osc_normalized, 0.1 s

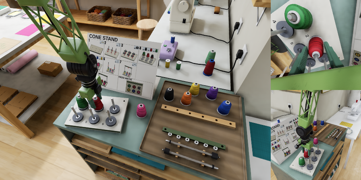R 785 164 66, 0 0 -100, 100 10 0, 50. Camera 435 -260 683, 60 34 -73, 44 -90 -6

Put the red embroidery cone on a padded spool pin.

[0.000, 0.000, 0.000, 0.000, 0.000, 0.000, -0.07]
